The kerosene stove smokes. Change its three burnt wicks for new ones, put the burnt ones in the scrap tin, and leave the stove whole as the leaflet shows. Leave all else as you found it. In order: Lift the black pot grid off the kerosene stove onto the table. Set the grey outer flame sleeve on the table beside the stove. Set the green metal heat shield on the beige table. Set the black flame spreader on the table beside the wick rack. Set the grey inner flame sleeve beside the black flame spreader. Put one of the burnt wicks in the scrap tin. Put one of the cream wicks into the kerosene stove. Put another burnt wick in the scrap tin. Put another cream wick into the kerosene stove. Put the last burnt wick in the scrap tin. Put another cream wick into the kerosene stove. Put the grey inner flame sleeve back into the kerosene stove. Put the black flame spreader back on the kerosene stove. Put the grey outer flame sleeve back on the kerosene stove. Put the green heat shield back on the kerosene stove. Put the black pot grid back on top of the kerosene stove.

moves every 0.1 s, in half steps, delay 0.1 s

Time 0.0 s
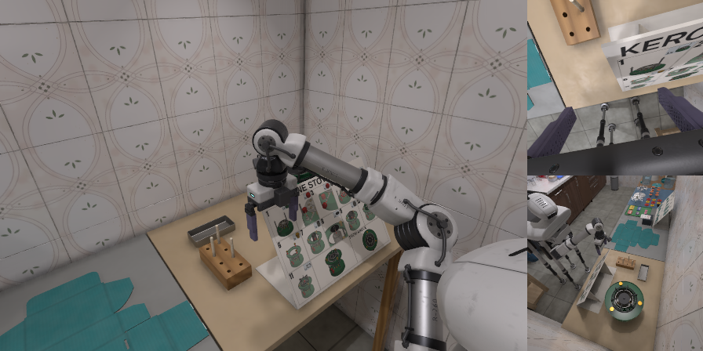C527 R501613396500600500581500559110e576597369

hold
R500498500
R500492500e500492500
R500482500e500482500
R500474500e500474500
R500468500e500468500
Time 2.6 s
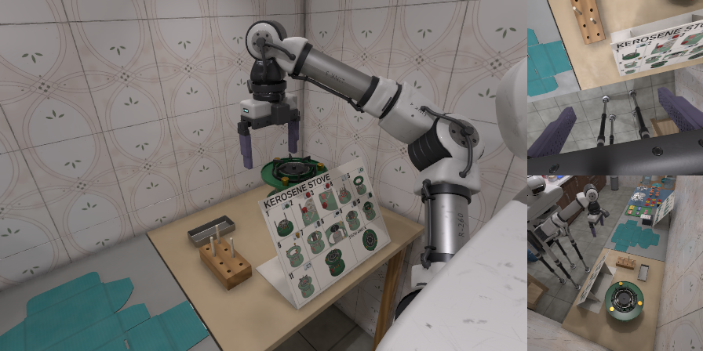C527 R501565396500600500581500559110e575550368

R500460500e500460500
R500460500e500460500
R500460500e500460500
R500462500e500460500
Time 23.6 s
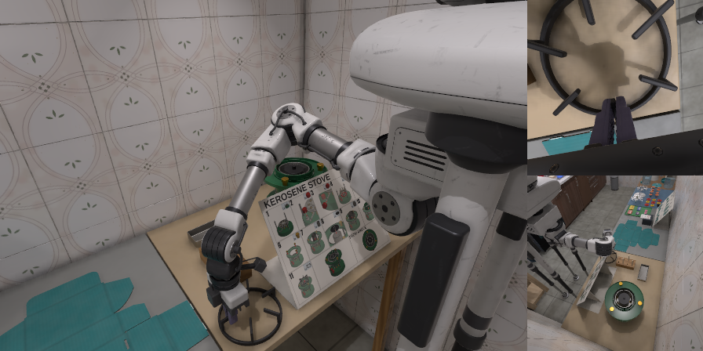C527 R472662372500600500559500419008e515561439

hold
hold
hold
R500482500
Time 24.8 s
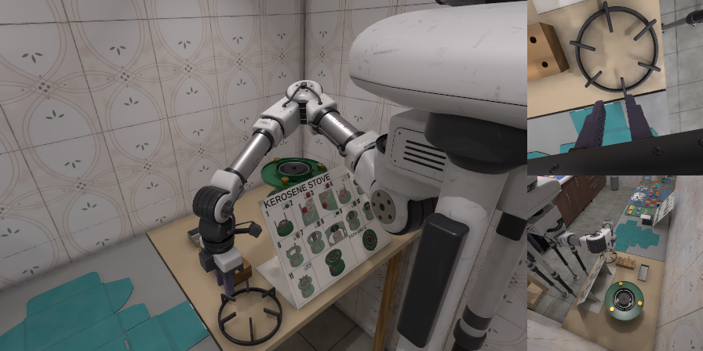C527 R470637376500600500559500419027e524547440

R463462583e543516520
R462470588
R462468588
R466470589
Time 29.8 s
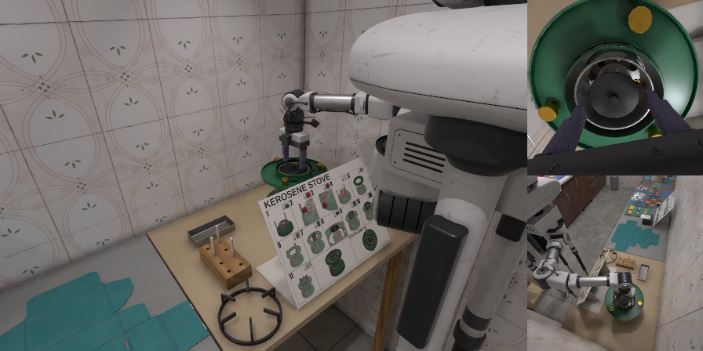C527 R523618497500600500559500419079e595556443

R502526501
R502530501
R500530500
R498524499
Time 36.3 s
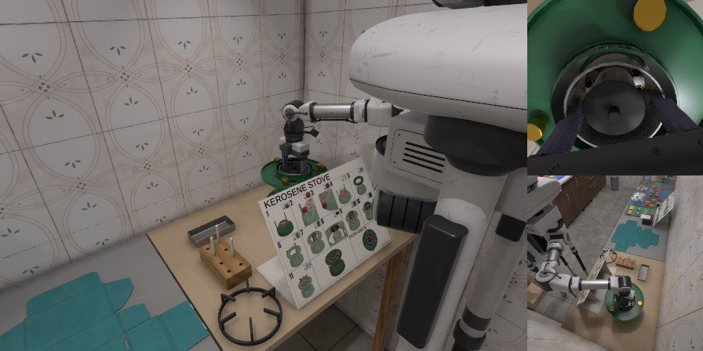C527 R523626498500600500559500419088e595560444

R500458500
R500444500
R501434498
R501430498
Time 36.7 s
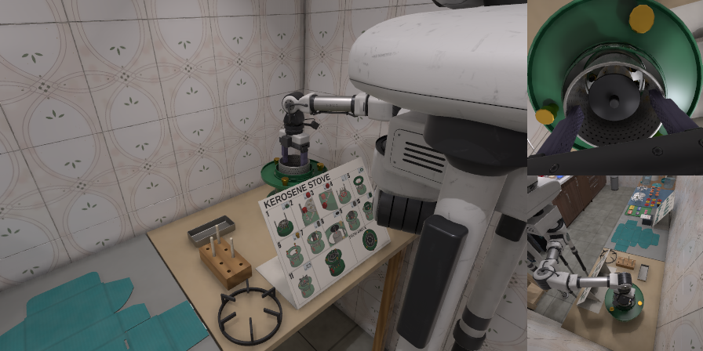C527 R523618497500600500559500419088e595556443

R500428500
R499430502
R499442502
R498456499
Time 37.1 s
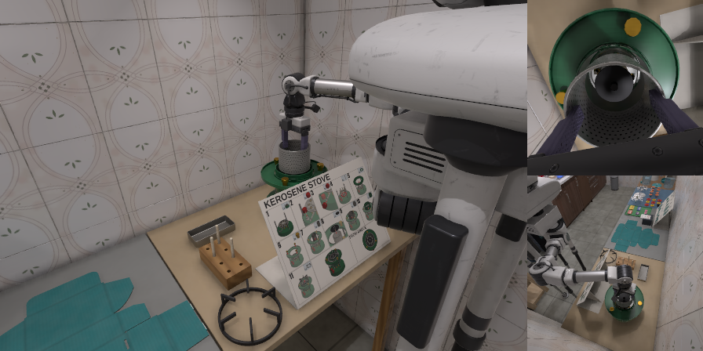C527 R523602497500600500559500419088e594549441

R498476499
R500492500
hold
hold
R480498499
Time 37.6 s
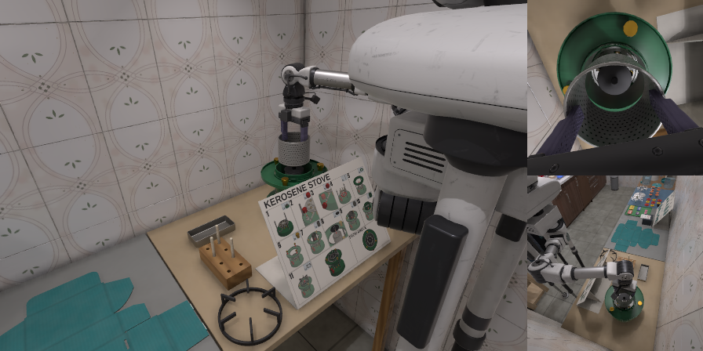C527 R523596497500600500559500419088e593546441

R459498500
R436500499
R425502500
R416500501
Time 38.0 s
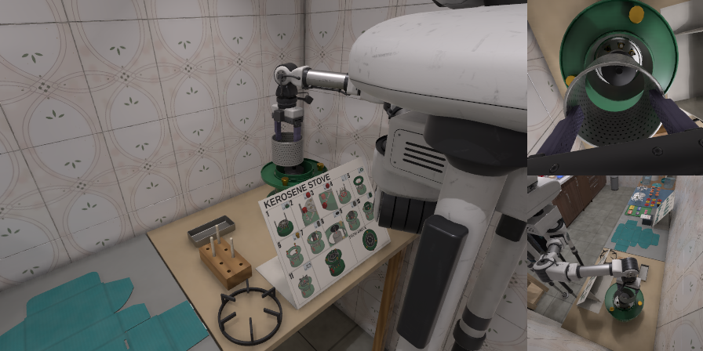C527 R515596497500600500559500419088e587546443

R416498501
R415498503
R414500504
R413500501
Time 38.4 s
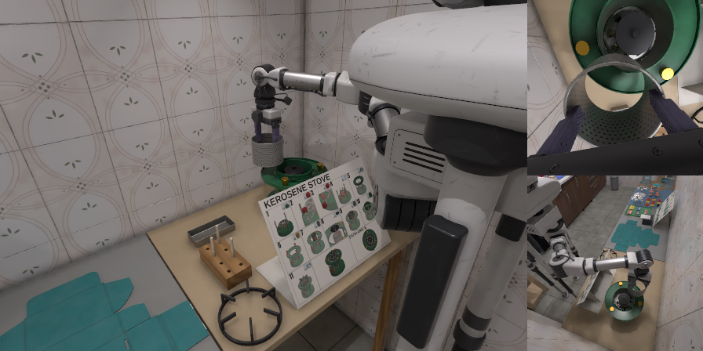C527 R497596498500600500559500419088e571547447

R416500501
R416500501
R419508501
R442534499
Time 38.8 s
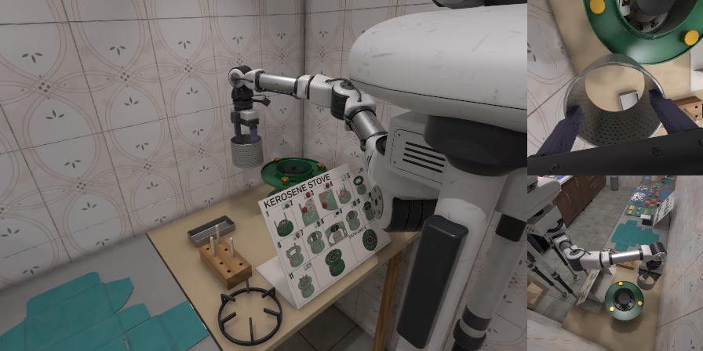C527 R478597499500600500559500419088e552549448

R469562500
R489578501
R496584499
R498584499
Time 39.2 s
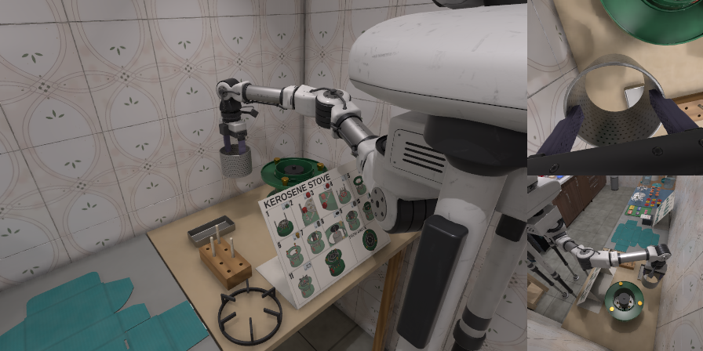C527 R469608498500600500559500419088e544555448

R500584497
R501584498
R503584500
R502582501
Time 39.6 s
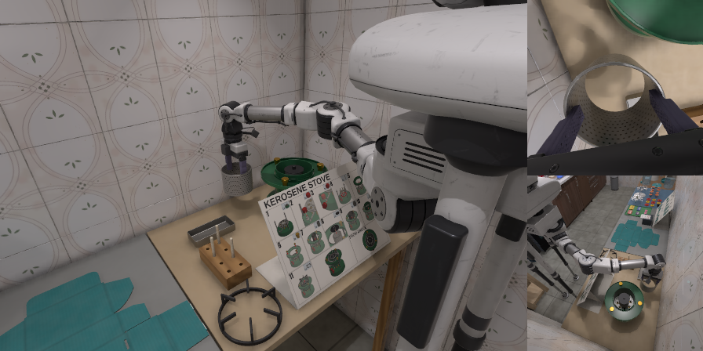C527 R469627498500600500559500419088e546564450

R500580503
R499568502
R500548500
R500524500
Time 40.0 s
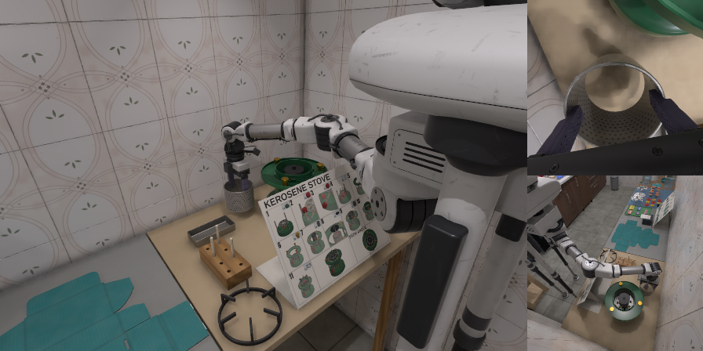C527 R469644499500600500559500419088e545573451

hold
hold
hold
hold
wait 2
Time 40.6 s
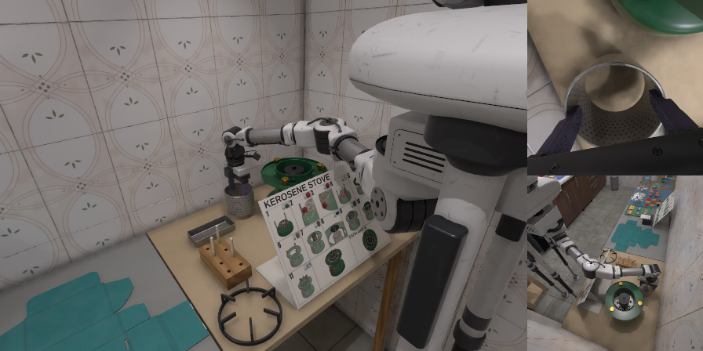C527 R469647499500600500559500419088e545575451

hold
R500502500
R501508498
R501514498
R501518498
R500516500
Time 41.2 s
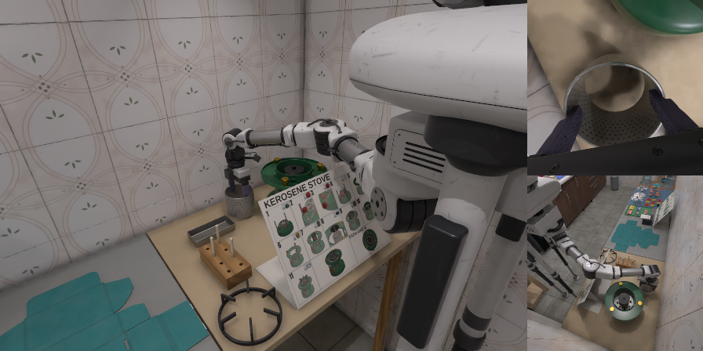C527 R469650498500600500559500419088e545575451

R500512500
R500506500
hold
hold
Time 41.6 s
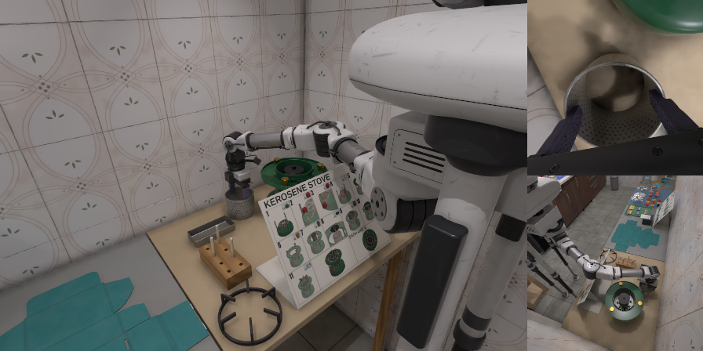C527 R469652498500600500559500419088e545577450

R500500500500500500490
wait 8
R500500500500500500503
hold
hold
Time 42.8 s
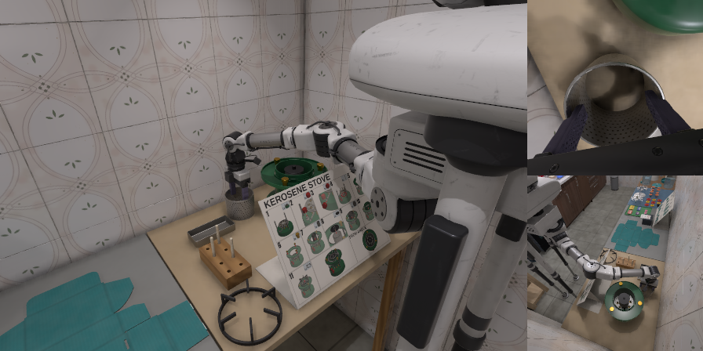C527 R469652498500600500559500419078e545577450

hold
R500502500500500500497
hold
hold
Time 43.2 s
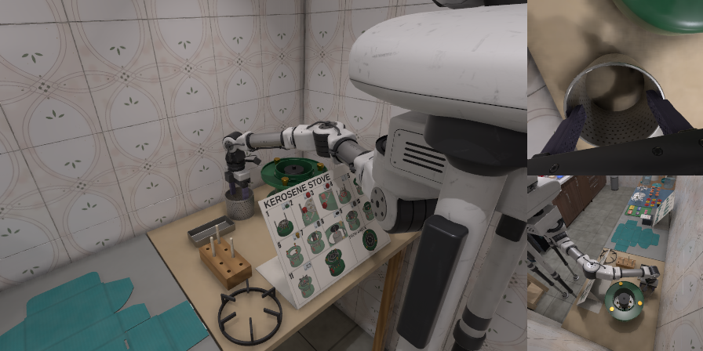C527 R469652498500600500559500419079e545577450

hold
R500484500
R500466500500500500460
R500446500500500500460
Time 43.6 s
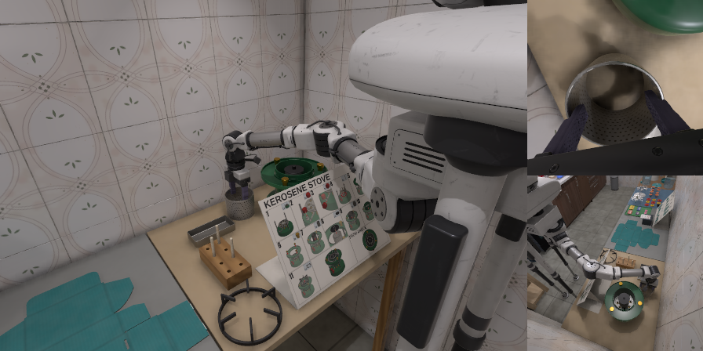C527 R469650498500600500559500419070e545576450

R500434497500500500460
R500418497500500500471
R500406497
R501400496
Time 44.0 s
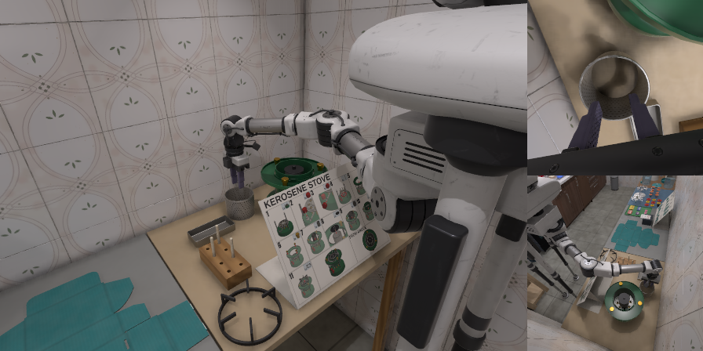C527 R469634498500600500559501419030e546569451

R506402492
R530416489
R558436486
R582462485
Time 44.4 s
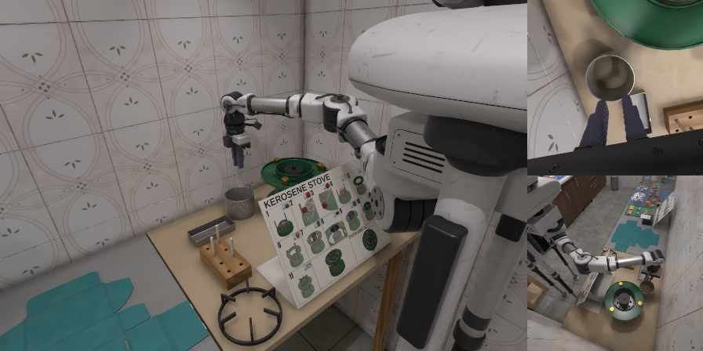C527 R474615496500600501559501419020e550558450

R594486484
R598498482498500499500
R600500479
R599500477
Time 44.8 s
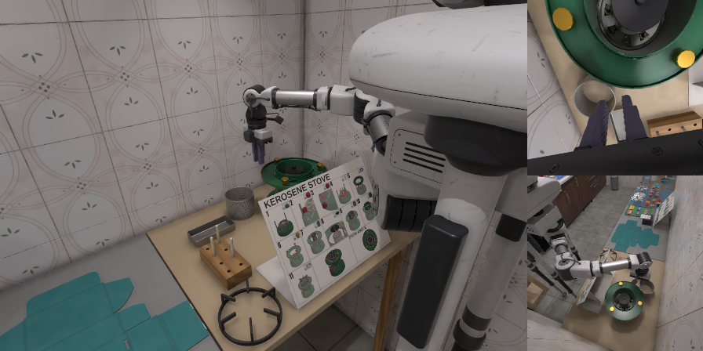C527 R494611492500600500559500419020e570553449

R599500477
R599500477e591484468
R597500479
R597504479
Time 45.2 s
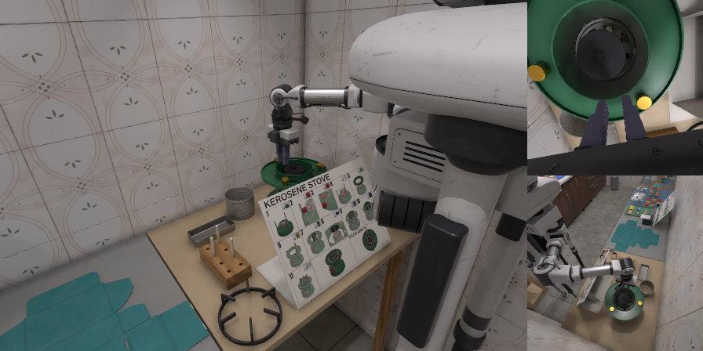C527 R515611487500600500559500419020e591551443

R592510480
R567524485
R539536493
R517544498
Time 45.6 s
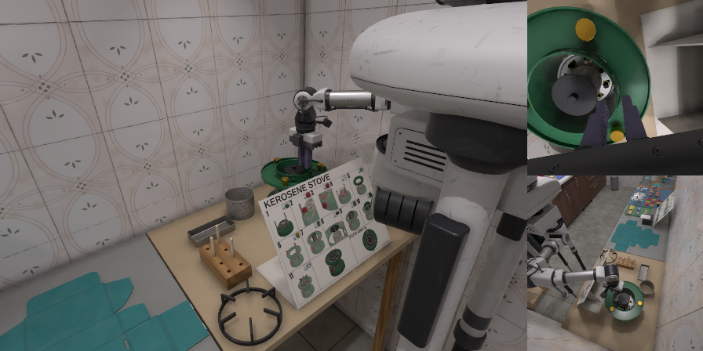C527 R532614483500600500559500419020e607551435

R504544501
R500538500
R499526502
R499514502
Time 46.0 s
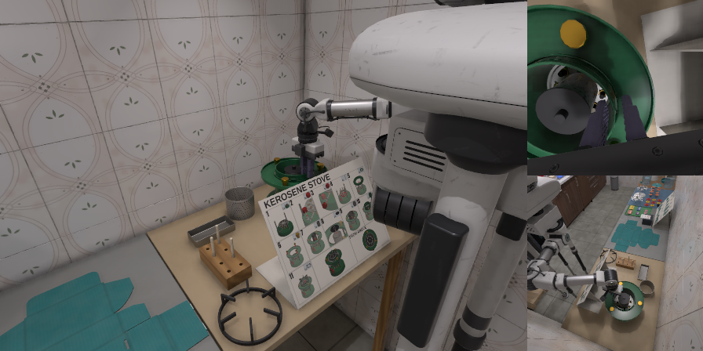C527 R533623483500600500559500419020e609555435

R500506500
hold
hold
R500498503500500500490
R499498504
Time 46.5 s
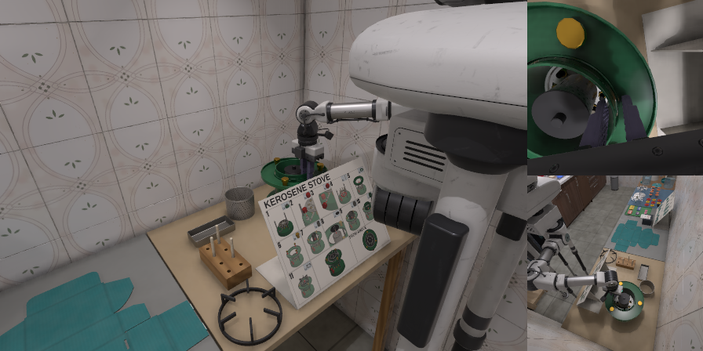C527 R533624483500600500559500419020e609556436

hold
hold
hold
hold
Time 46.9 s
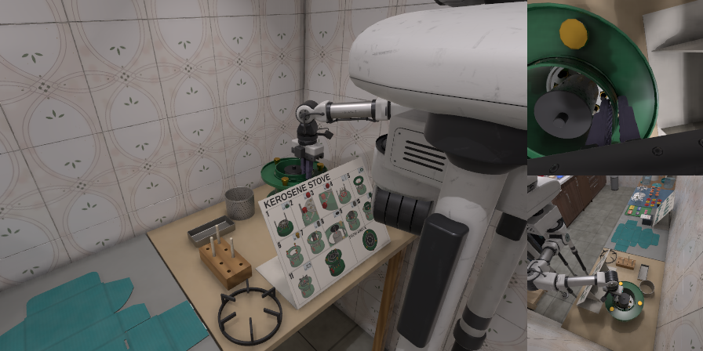C527 R533624484500600500559500419009e609556436

hold
hold
R500500500500500500491
hold
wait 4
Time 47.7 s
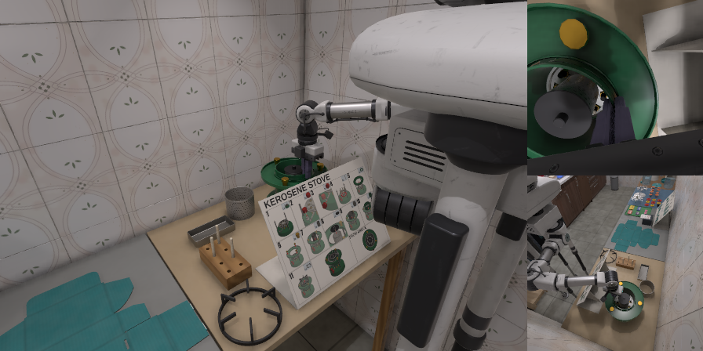C527 R533624484500600500559500419003e609556436

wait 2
R500496500
R500490500
R500480500
R500472500
R500454500
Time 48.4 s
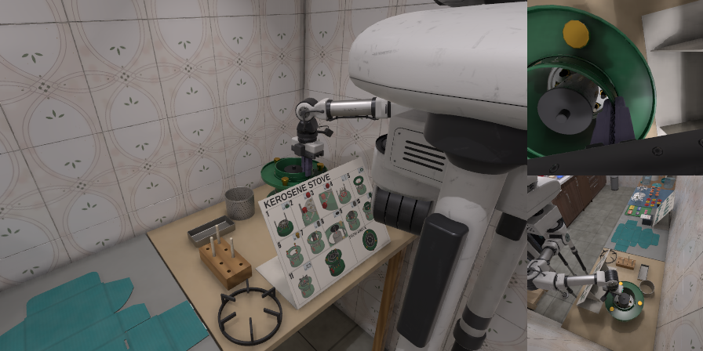C527 R533621484500600500559500419003e608555436

R500438500
R500428500
R501426498
R500426500
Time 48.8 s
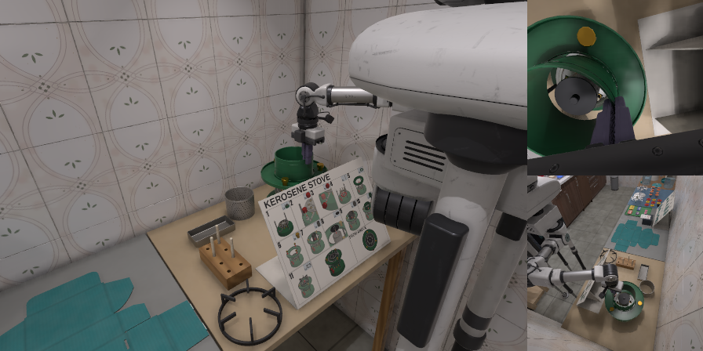C527 R533608484500600500559500419003e608549434

R498428499
R497440500
R499456502
R500476500
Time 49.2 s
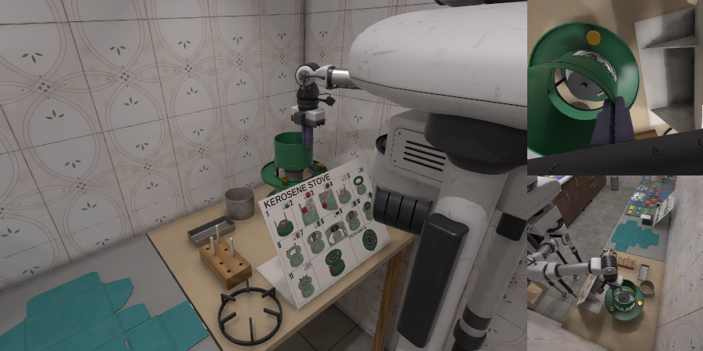C527 R532594484500600500559500419003e607543432

hold
R500498500
hold
R498498499502502501500
R488498490502508501500
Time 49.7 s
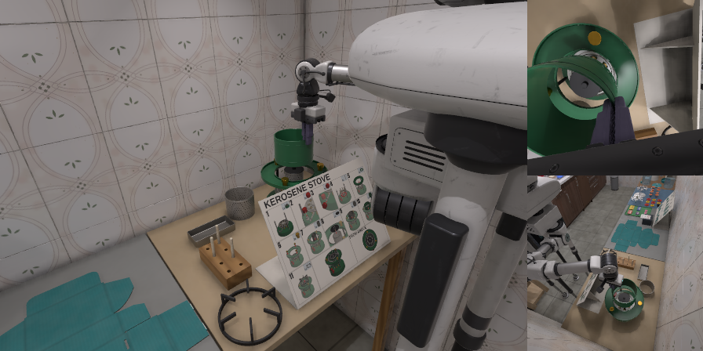C527 R532592484500600500559500419003e606541432

R475498480502516501500
R462500471500526500500e486510514
R451500465500534500500e480516518
R448502460500536500500
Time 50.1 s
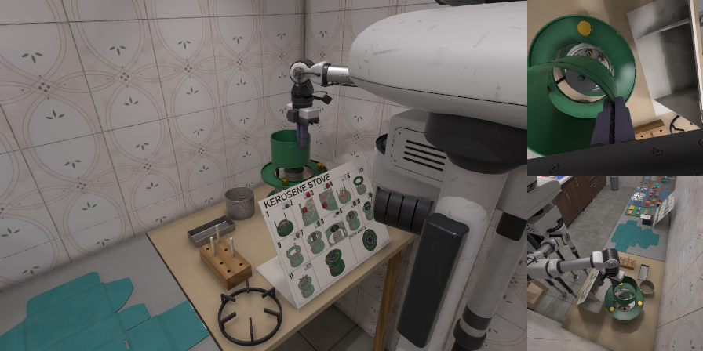C527 R526592479500600500546500411003e605541433

R449502458502536501500
R449500458502536501500e476506517
R449498461500536503500e474514522
R448500460499536502500e469498516
